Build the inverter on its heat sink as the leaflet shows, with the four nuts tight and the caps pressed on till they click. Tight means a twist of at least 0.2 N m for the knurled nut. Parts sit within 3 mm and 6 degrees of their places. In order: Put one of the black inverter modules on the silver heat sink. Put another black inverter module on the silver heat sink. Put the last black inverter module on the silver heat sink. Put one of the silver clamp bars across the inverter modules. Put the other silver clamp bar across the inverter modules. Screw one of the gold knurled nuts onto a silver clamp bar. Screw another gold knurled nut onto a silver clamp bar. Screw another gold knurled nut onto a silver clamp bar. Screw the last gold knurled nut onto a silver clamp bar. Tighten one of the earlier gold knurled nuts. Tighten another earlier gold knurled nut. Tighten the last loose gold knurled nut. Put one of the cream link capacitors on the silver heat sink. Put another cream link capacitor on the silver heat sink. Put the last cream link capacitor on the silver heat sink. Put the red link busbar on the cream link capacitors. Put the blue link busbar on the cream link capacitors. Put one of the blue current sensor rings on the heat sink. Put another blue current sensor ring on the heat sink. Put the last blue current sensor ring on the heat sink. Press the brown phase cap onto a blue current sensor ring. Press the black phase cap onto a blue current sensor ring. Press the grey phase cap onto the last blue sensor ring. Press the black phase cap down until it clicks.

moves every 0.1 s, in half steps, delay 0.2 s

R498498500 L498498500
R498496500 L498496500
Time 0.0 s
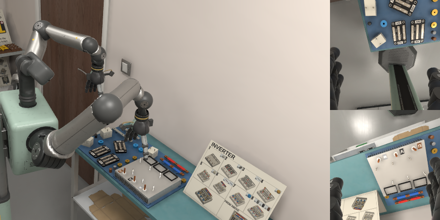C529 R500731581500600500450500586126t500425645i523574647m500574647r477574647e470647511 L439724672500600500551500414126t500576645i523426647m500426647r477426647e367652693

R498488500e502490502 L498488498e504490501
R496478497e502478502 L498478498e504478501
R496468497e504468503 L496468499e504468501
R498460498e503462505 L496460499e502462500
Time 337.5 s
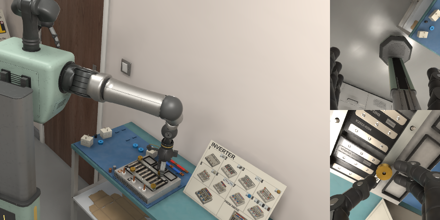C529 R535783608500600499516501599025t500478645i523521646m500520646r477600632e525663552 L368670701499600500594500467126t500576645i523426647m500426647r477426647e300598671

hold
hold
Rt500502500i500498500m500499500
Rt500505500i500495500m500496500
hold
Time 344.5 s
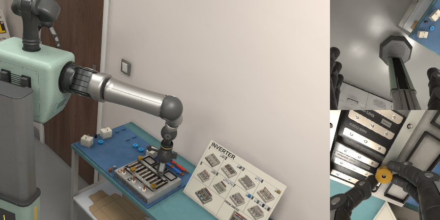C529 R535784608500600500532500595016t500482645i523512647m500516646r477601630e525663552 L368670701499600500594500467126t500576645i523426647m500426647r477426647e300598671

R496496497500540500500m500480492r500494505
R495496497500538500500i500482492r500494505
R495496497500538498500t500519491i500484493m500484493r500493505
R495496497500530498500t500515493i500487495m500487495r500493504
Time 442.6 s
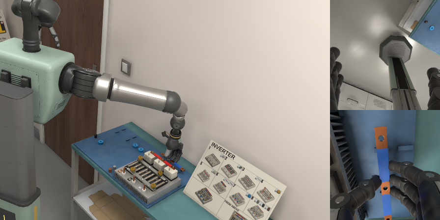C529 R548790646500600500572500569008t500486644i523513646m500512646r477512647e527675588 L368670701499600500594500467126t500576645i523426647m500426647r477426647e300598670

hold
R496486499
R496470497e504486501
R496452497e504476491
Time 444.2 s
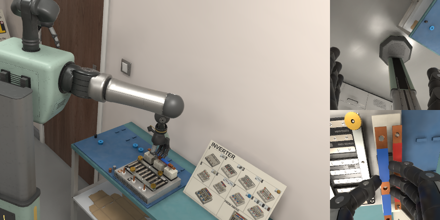C529 R528774627505600502571495570008t500486644i523513646m500512646r477512647e527665561 L368670701499600500594500467126t500576645i523426647m500426647r477426647e300598671

hold
hold
hold
hold
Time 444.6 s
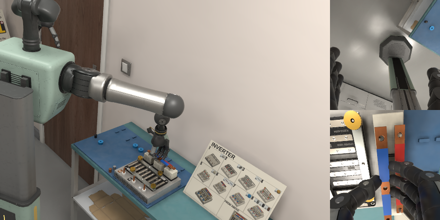C529 R528775627504600502571495570008t500486644i523513646m500512646r477512647e527665561 L368670701499600500594500467126t500576645i523426647m500426647r477426647e300598671

R496500499
R496500497500498500500
R496502497
R496504497
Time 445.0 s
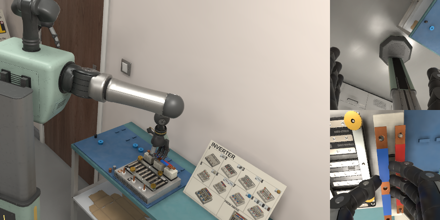C529 R528775627504600502571495570008t500486644i523513646m500512646r477512647e527665561 L368670701499600500594500467126t500576645i523426647m500426647r477426647e300598671

R496508497
R496510499
R496508499
hold
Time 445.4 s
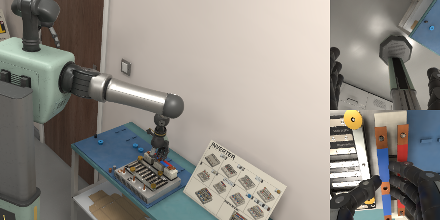C529 R528777627504600502571495571008t500486644i523513646m500512646r477512647e527666562 L368670701499600500594500467126t500576645i523426647m500426647r477426647e300598671

hold
R498498498t500514494i500492497m500491497r500491497
Rt500505498i500497499m500497499r500497499
Rt500499500i500501500m500501500r500501500
hold
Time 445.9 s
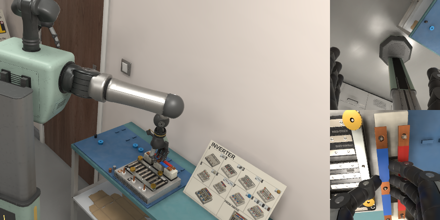C529 R528778627504600502571495571009t500486644i523513646m500512646r477512647e527666562 L368670701499600500594500467126t500576645i523426647m500426647r477426647e300598671

Ri500501500m500501500r500501500
Rt500500499i500501500m500501500r500501500
Rt500499500i500502500m500502500r500502500
Ri500502500m500502500
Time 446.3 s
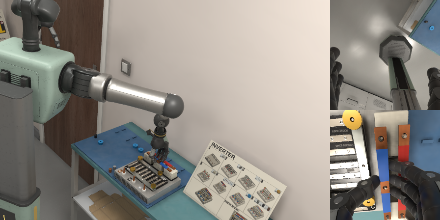C529 R528778627504600502571495571012t500484645i523514646m500514646r477514647e527666562 L368670701499600500594500467126t500576645i523426647m500426647r477426647e300598671

hold
Rt500500499i500502500
Ri500502500
Rt500501500i500503500
Rm500502500r500502500
R498492500
R498488500i500502501
R496486499t500499500
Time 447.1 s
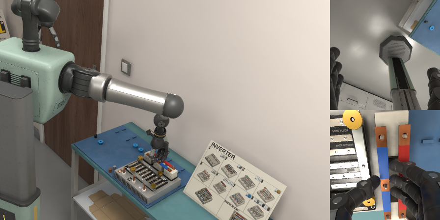C529 R528778626504600502571495571014t500484644i523516646m500515646r477515646e527666562 L368670701499600500594500467126t500576645i523426647m500426647r477426647e300598671

R496484499
Rt500498500i500499500
hold
hold
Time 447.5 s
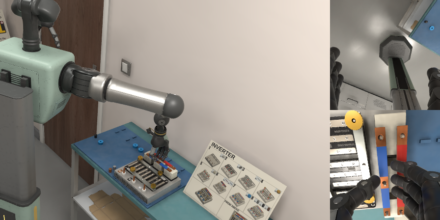C529 R528775627504600503571495571015t500483644i523517646m500517646r477516647e527665561 L368670701499600500594500467126t500576645i523426647m500426647r477426647e300598671

hold
R498480498
R498466500
R498474500
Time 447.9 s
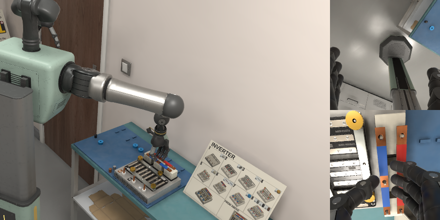C529 R528774627504600502571495571017t500482644i523517646m500517646r477516647e527665561 L368670701499600500594500467126t500576645i523426647m500426647r477426647e300598671

hold
hold
hold
hold
hold
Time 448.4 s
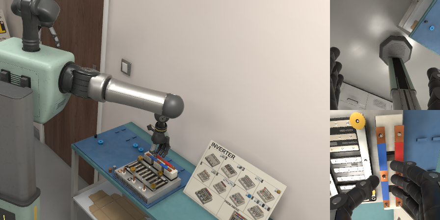C529 R528771627504600502571495571017t500482644i523517646m500517646r477516647e527664560 L368670701499600500594500467126t500576645i523426647m500426647r477426647e300598671

Rt500497502i500504502m500503502r500505501
Rt500483506i500518504m500516505r500518504
Rt500463506i500549503m500537505r500549503
Rt500453501i500567490m500546500r500567490
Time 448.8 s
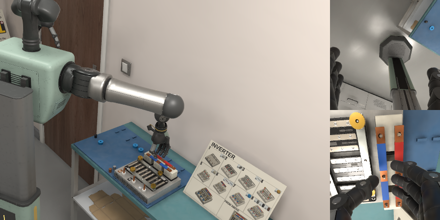C529 R528771627504600502571495571026t500478647i523522649m500521649r477522648e527664560 L368670701499600500594500467126t500576645i523426647m500426647r477426647e300598671

Rt500459496i500558484m500541495r500558484
hold
Rt500483495i500516491r500516490
Ri500512491r500512491
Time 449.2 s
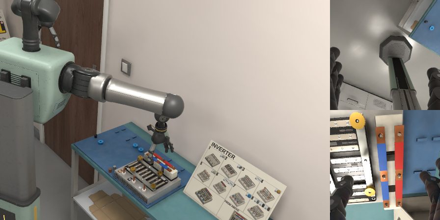C529 R528771627504600502571495571119t500433648i523590639m500570648r477590639e527664560 L368670701499600500594500467126t500576645i523426647m500426647r477426647e300598671

Rt500495498i500509493r500509493
R495496505t500502499m500497500
R491494514t500507500m500493500
R483490531502496498500t500510500m500490500
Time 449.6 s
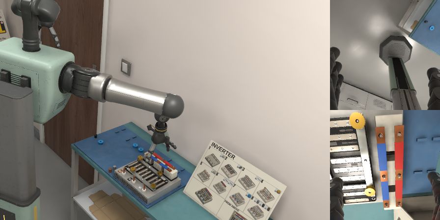C529 R528771627504600502571495571126t500425645i523602630m500573647r477602630e527664560 L368670701499600500594500467126t500576645i523426647m500426647r477426647e300598671

R473490554502494498500t500510499m500490499
R465492572502492498500t500509499m500490499
R458494587502492498500t500508500m500490500e507510587
R457498591502492498500t500507500m500490500e503504595
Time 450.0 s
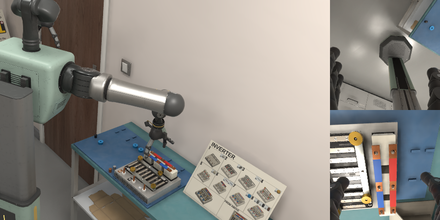C529 R523769638505600504568494573104t500437645i523603629m500559646r477603629e528666570 L368670701499600500594501467126t500576645i523426647m500426647r477426647e300598671

R459502594502490498500t500506499m500489500e497508593
R457508589502490498500t500507499m500489500
R455516589504492499500t500508499m500488500
R461522580505492497500t500508500m500488500
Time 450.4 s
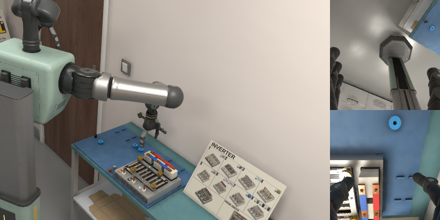C529 R514770659505600506562492578084t500445645i523603629m500547646r477603629e527668590 L368670701499600500594501467126t500576645i523426647m500426647r477426647e300598670

R469530561502492498500t500509500m500488500
R477542542t500509500m500489500
R487552522502498498500t500509500m500495500
R494556507t500509500m500496500
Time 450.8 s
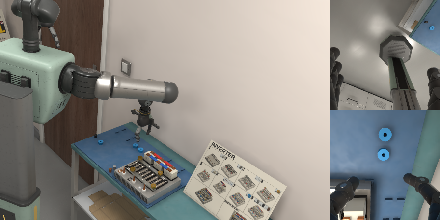C529 R507777674506600508558491581061t500454645i523603629m500533647r477603629e523673605 L368670701499600500594500467126t500576645i523426647m500426647r477426647e300598670

R498554498t500510500e488524518
R499544496t500511500e491516514
R498528498t500503500m500494499
R496516497t500510498i500497502m500482495r500497502
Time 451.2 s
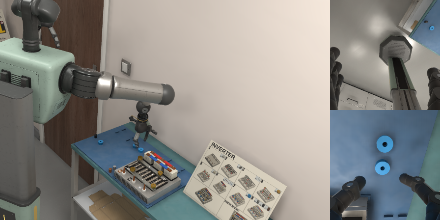C529 R506789675506599508558490581047t500464645i523603629m500529647r477603629e521678609 L368670701500600500594500467126t500576645i523426647m500426647r477426647e300598670

R498504500t500502500i500500499m500501500r500500499
Rt500503500i500501499r500501499
Rt500500501
hold
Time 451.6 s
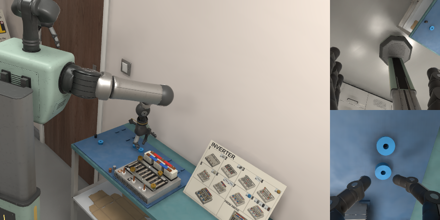C529 R506792675506599508558489581038t500469644i523602629m500525646r477602630e520680609 L368670701499600500594500467126t500576645i523426647m500426647r477426647e300598670

R500504498497500504500
R500512500491500506500
R500520500488500508500
R500526500490500508500
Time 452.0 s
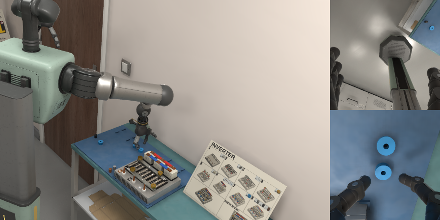C529 R506793675504600505558493581042t500469645i523603629m500529646r477603629e519680611 L368670701499600500594500467126t500576645i523426647m500426647r477426647e300598670

R500526498493500505500
R498518498
R498508498
hold
